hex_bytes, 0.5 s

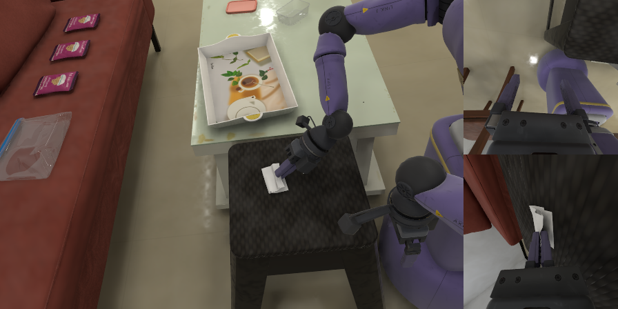R 1 744 584, -72 69 -11, 68 73 10, 2. L 192 652 337, 0 100 0, -2 0 100, 68. Camera 826, -12 74 66, 99 16 0

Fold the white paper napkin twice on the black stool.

8058027FD8168027FED05800800800800800800000
